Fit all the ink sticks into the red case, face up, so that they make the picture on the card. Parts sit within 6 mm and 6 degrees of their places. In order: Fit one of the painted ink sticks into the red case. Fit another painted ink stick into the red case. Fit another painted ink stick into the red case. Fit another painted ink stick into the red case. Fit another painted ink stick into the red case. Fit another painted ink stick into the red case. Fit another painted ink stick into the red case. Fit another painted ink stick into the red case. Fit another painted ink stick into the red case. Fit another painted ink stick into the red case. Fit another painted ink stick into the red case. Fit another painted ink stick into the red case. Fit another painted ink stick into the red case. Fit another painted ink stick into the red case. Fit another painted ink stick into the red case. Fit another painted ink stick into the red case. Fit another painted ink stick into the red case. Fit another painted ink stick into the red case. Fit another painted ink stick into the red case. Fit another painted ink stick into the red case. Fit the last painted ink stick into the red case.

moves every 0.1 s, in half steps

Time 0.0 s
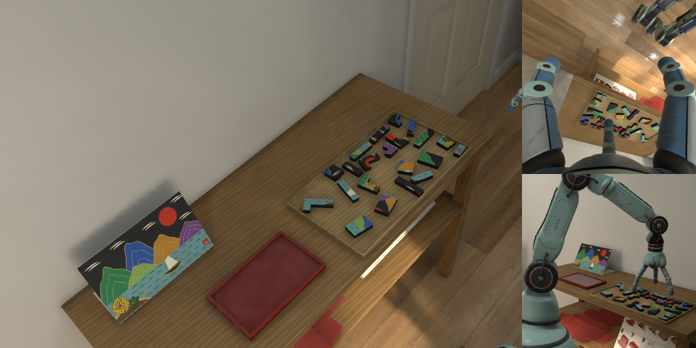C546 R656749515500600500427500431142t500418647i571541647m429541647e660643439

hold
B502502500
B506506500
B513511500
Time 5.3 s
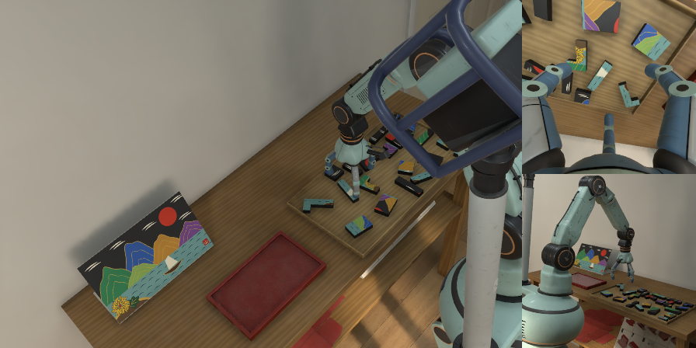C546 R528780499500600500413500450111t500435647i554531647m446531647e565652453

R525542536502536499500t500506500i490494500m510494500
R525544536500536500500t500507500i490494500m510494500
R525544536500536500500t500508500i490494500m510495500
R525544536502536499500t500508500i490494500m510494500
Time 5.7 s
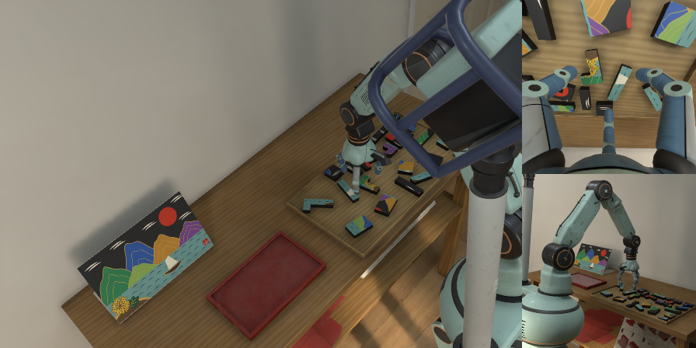C546 R533789507500600499403500476089t500443647i543525647m457525647e563658461

R521540530503526500500t500508500i490494500m510494500
R518534522501512502500t500508500i490494500m510494500
R512524514500504500500t500508500i489494500m511494500
R506514508t500511500i489494500m511494500
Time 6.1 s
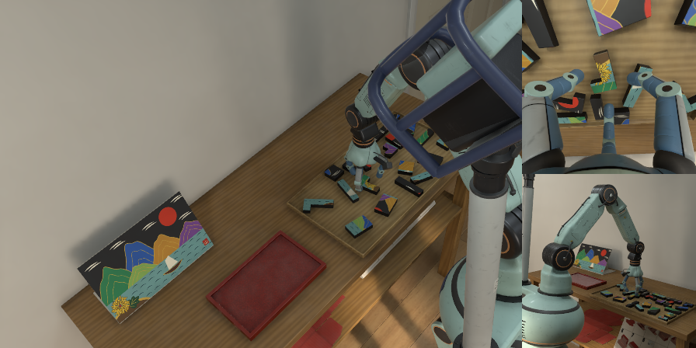C546 R537796511500600500401500485064t500453647i532518647m469518647e563663467

R502506503t500512500i495497500m505497500
Rt500512500i495497500m505497500
Rt500512500
Rt500502499i495497499m505497499
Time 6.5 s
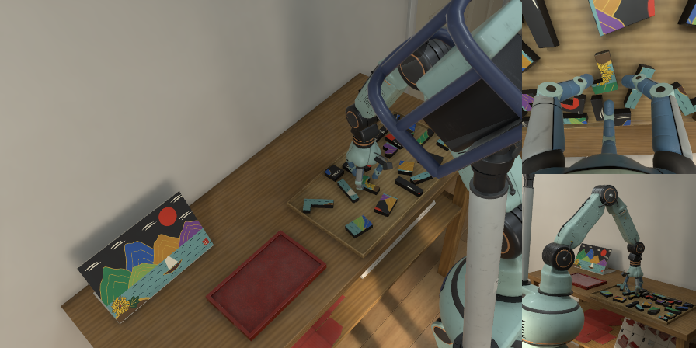C546 R537796512500600500401500485045t500467647i526515647m475515647e563663468

R500500500t500501500i498499500m501499500
Rt500502499i497498499m503498499
Rt500508499i494496498m506496498
Rt500505500i501501500m499501500
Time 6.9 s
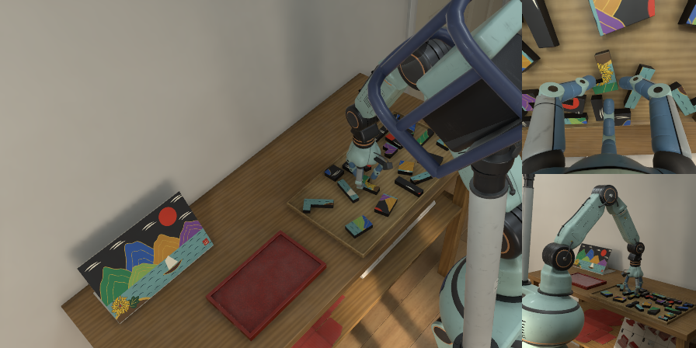C546 R537796512500600500401500485036t500471646i521512646m479512646e563663468

Rt500501500i499499500m501499500
Rt500500501i504502501m496502501
hold
hold
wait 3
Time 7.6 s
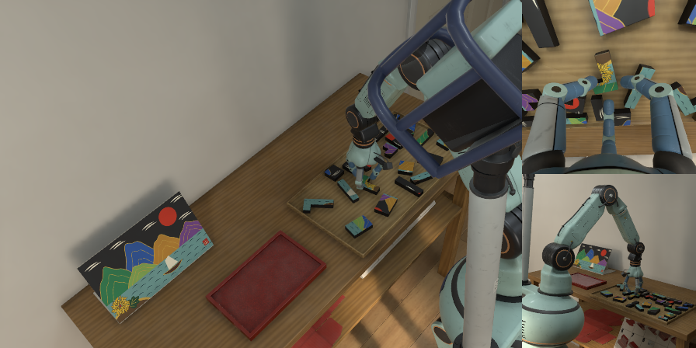C546 R537796512500600500401500485040t500472647i524514646m476514646e563663468

R500512500
R501522502
R500522503
R500518500
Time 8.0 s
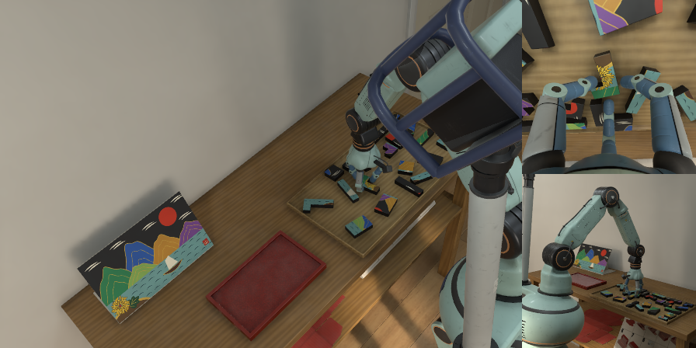C546 R537800512500600500401500485040t500472647i524514646m476514646e561665469

R500512497
R499506498
hold
R500502500
hold
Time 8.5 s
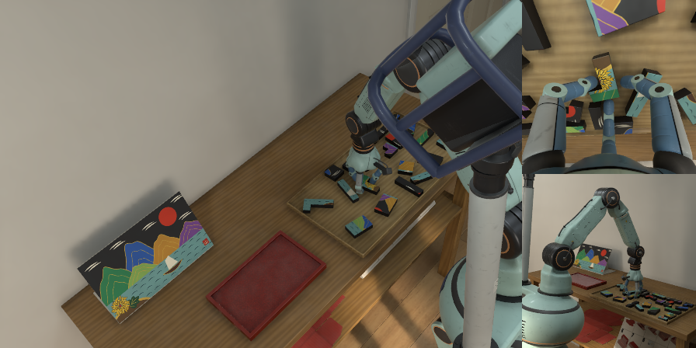C546 R537802512500600500401500485040t500472647i524514646m476514646e561666470

hold
Rt500505500i496498500m504498500
hold
Rt500505500i496498500m504498500
Rt500505500i496498500m504498500
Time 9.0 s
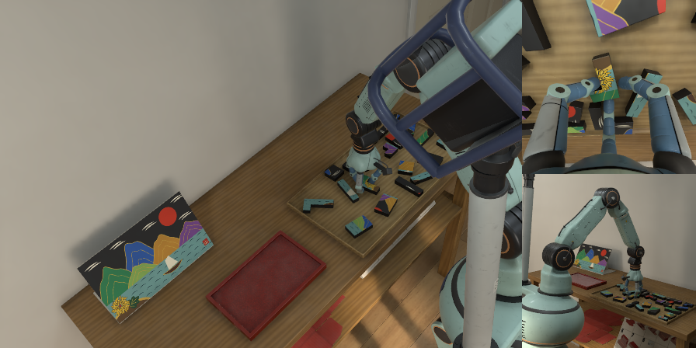C546 R537802512500600500401500485033t500476647i522512646m479512646e561666470

Rt500505500i496498500m504498500
Rt500505500i496498500m504498500
Rt500501500i499500500m502499500
Rt500504498i496498498m504498498
Ri496497498
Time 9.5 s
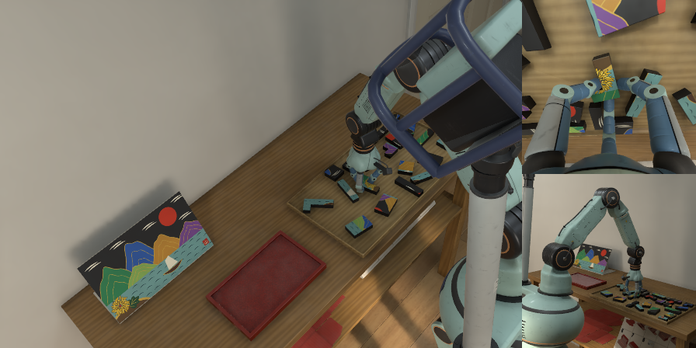C546 R537802512500600500401500485026t500480647i519511647m482511647e561666470

Rt500505498i495497498m505497498
hold
Ri495497498
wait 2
R500486500
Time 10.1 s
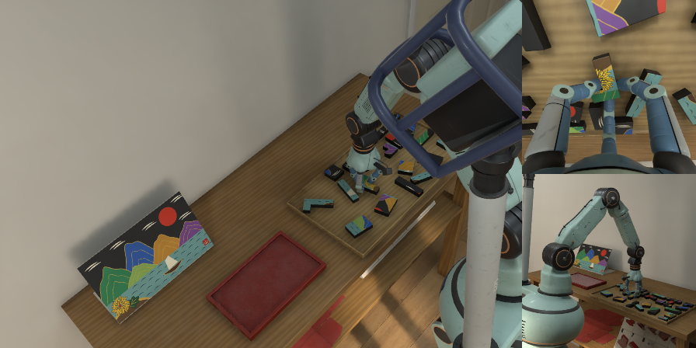C546 R537802512500600500401500485025t500480647i518511647m482511647e561666470

R498468497
R486450483
R468442464500502500500
R443458440
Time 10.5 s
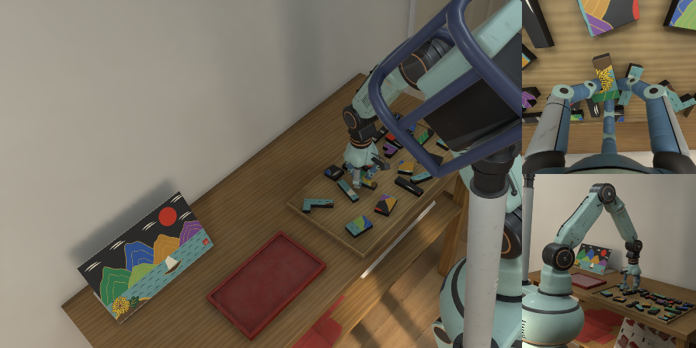C546 R533792508500600500401500486025t500480647i518511647m482511647e562660463

R423482415500504500500
R414498404500506500500
R411502401498506501500
R412502403498506501500
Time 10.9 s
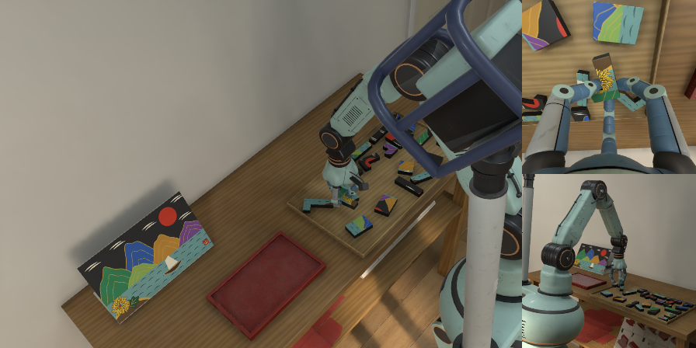C546 R516790488500600501401500489025t500481647i518511647m482511647e555658453

R411502401498506501500
R410500402498506501500
R407498402498504501500
R408498403498504501500
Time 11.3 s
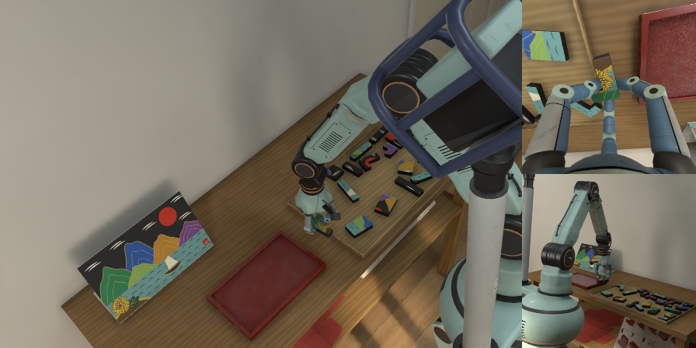C546 R496790466500600501400500493025t500481647i518511647m482511647e546659444

R409498405498506501500
R411498404498506501500
R410500402498506501500
R412502403498506501500
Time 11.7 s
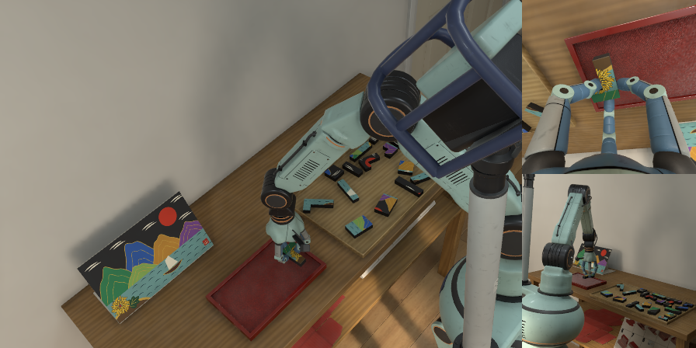C546 R477789445500600501400500498025t500481647i518511647m482511647e536664434

R414502404498506501500
R413502407498506501500
R415502410498504501500
R427502419498504501500
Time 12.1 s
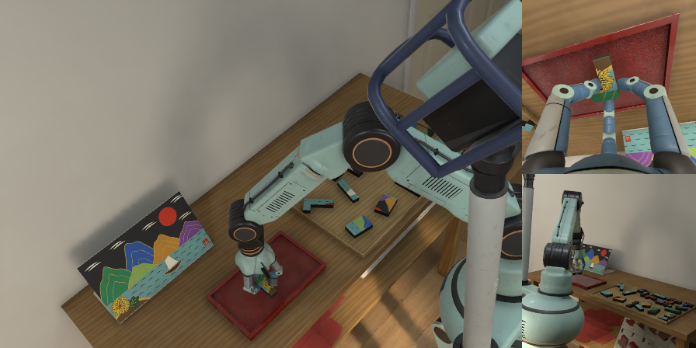C546 R458790424501600501400501502025t500481647i518511647m482511647e526673424

R439504433
R453512450
R465520461
R477520474
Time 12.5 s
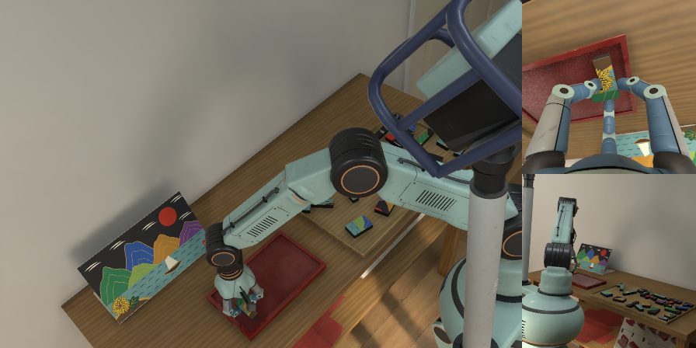C546 R447792412501600500400501503025t500481647i518511647m482511647e519682418

R488514489
R495508496
hold
hold
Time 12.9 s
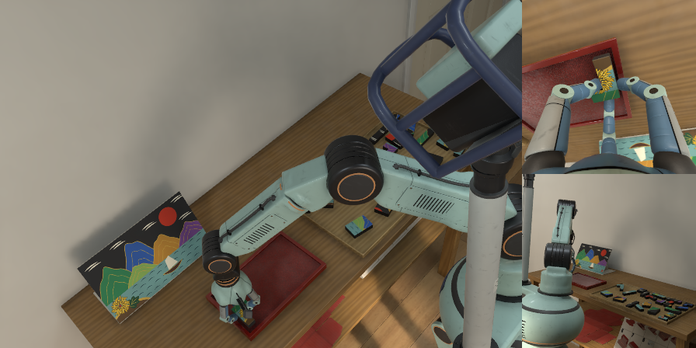C546 R446794410500600500400500503025t500481647i518511647m482511647e518684417

hold
R500504500
R499508498
R499512498
R499514498
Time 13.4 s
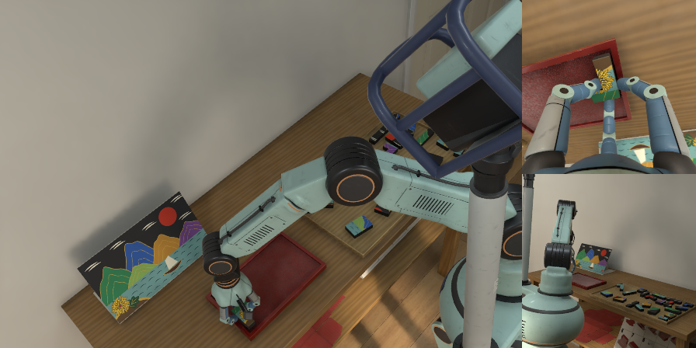C546 R445796410500600500400500503025t500481647i518511647m482511647e517685417

R500514500
R500514500
Rm504496498
R500502500
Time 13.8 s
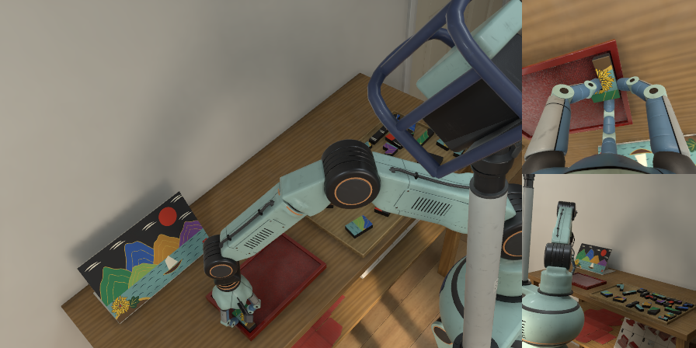C546 R445799410500600500400500503025t500481647i518511646m482511647e516686417

R500502500
hold
hold
Rt500502499i498498499m503498499
Rt500501500i500500501m501500500
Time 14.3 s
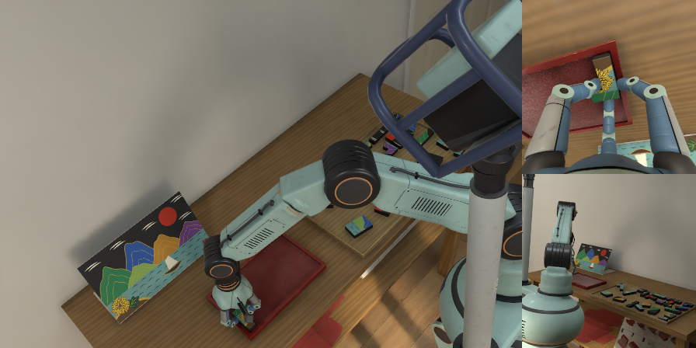C546 R445799410500600500400500503025t500480647i518511646m482510647e516686417

Rt500498500i502501500m498501500
Rt500496500i504502500m496502500
Rt500492500i507504500m494504500
Rt500493500i508504501m496503500
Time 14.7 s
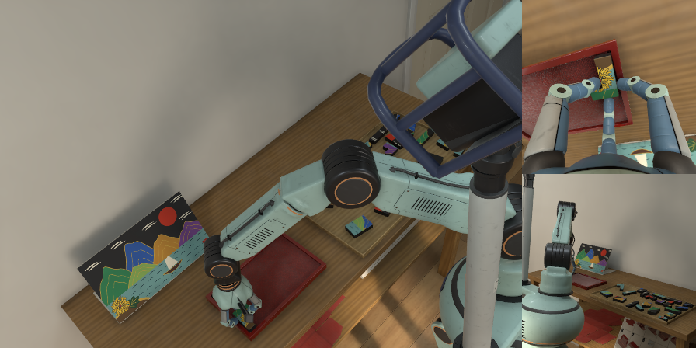C546 R445799410500600500400500503032t500476647i520512646m478512647e516686417

Rt500496500i508504501
Ri506504501
Ri505503501
Rt500501500i504503501
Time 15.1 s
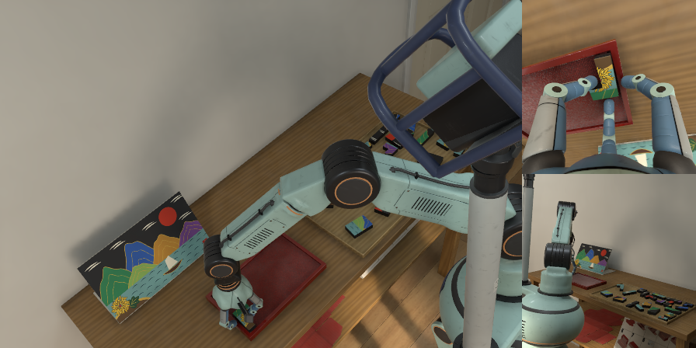C546 R445799410500600500400500503041t500472647i525514646m476514647e516686417

Ri500500501
Ri497498500
Ri496497500
R500492500t500490500i505503500m492505500
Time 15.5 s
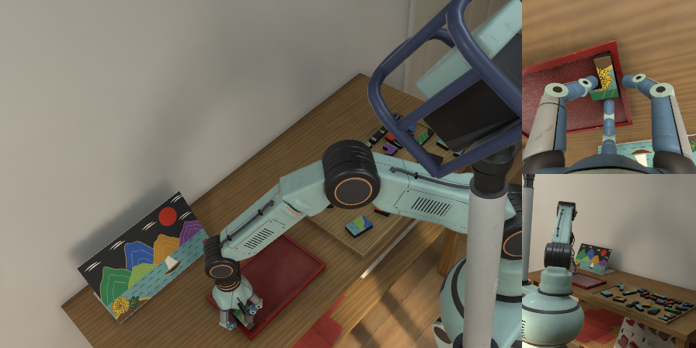C546 R445799410500600500400500503041t500473647i526515647m476514647e516686417

R500480500
R514470512
R539464531
R565468555
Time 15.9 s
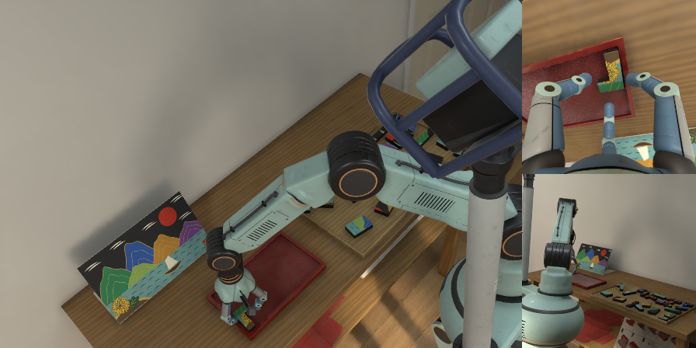C546 R449793413500600500400500503058t500463647i532518647m469519647e520680418

R589482575500498500500
R600494584
R600498587500498500500
R600500587502496499500
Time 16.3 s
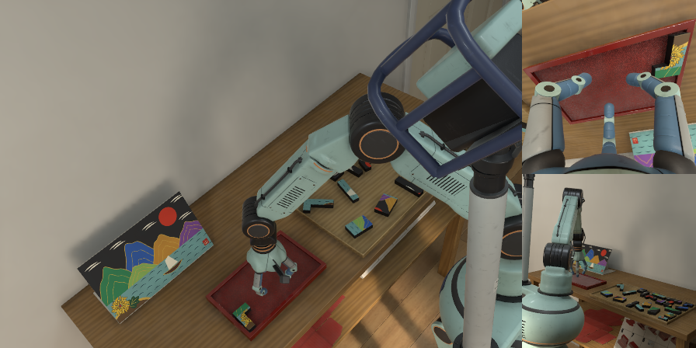C546 R467791428499600500400499502058t500463647i532519647m468519647e532667428

R599500582500496497500
R599502582500496497500
R598502585
R600502587502498499500
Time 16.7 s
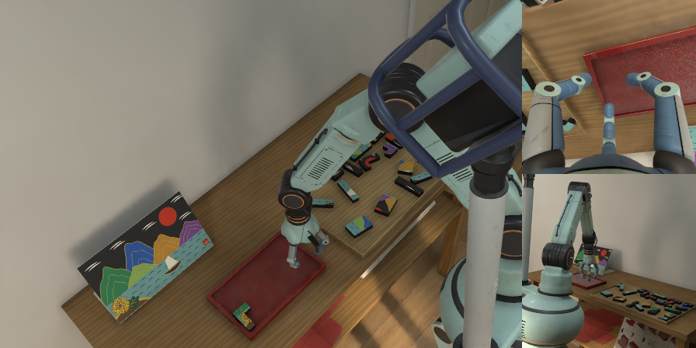C546 R491791449499600500400499499058t500463647i532519647m468519647e543659437

R597502586502496499500
R596502584
R596504584500498497500
R598502585500496497500
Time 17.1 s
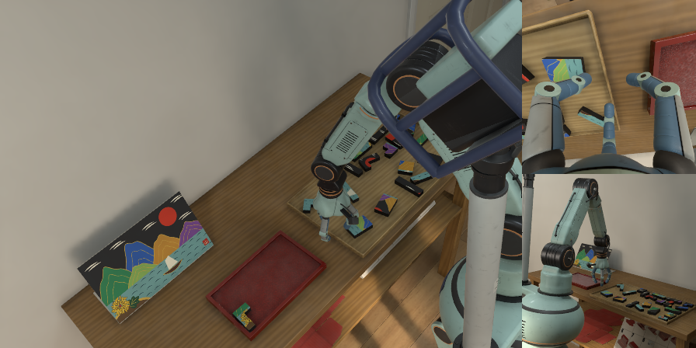C546 R512792468499600500400499497058t500463647i532519647m468519647e553655446

R603498584502496499500
R607498584502496499500
R607498584
R603498584502498499500
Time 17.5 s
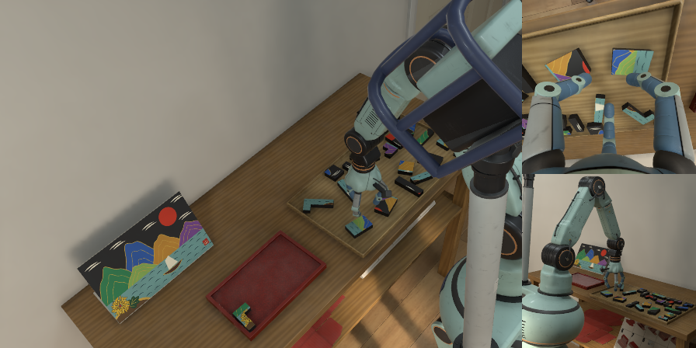C546 R535791486499600500400499494058t500463647i532519647m468519647e564653453

R602498587502496499500
R601498588500496497500
R599500589
R598502588500496497500
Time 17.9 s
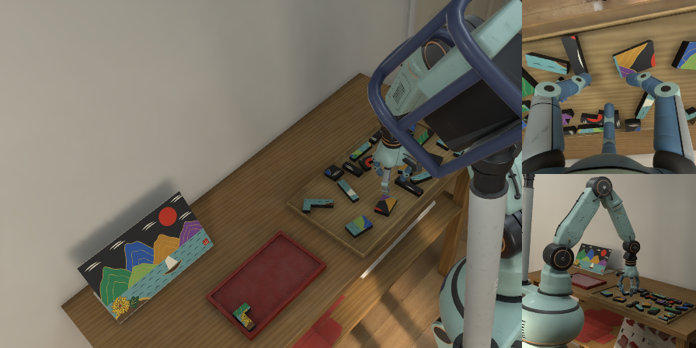C546 R555791503499600499400499492058t500463647i532519647m468519647e574654462

R600504587
R600504587502498499500
R598506588502496499500
R596502589
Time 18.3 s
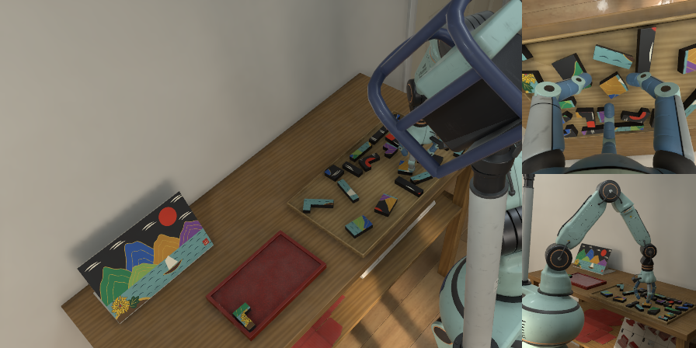C546 R579791524499600499401499489058t500463647i532519647m468519647e583659472

R598498588502498499500
R592496580502498499500
R582500565
R565508552
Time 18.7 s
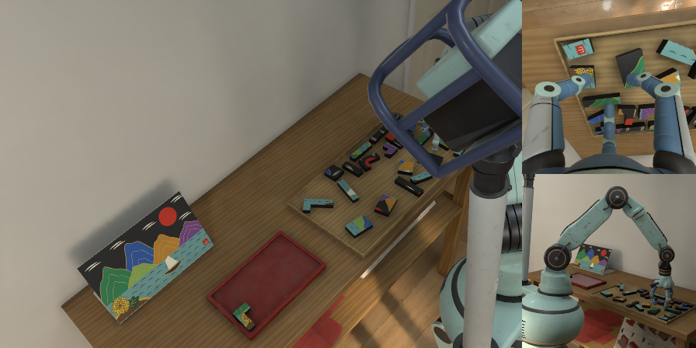C546 R597791539499600499401499487058t500463647i532519647m468519647e593666481

R547518540
R529522528
R516518516
R506512505
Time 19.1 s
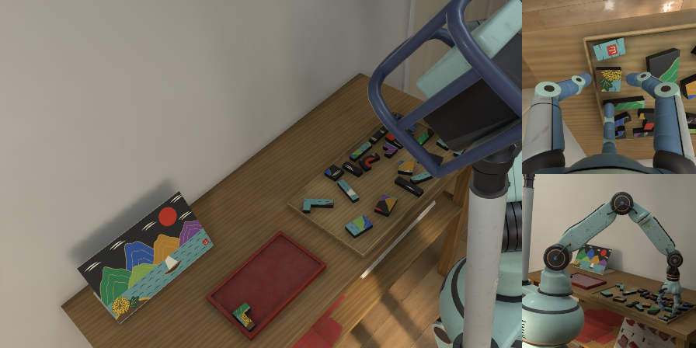C546 R606795547499600500401499487058t500463647i532519647m468519647e597671486

hold
hold
hold
R498510501502498499500
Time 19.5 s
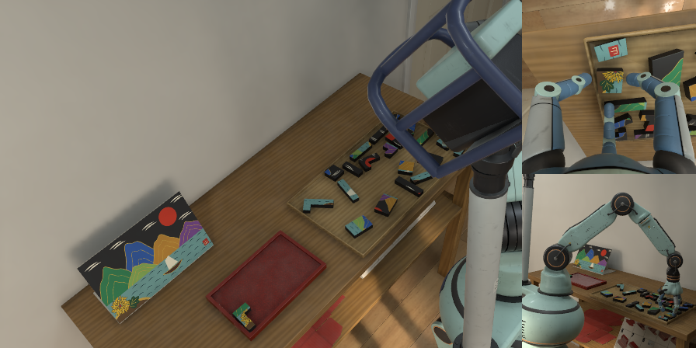C546 R606796547499600500401499487058t500463647i532519647m468519647e597672486

R498520501
R498520501
R497512500
R495506496
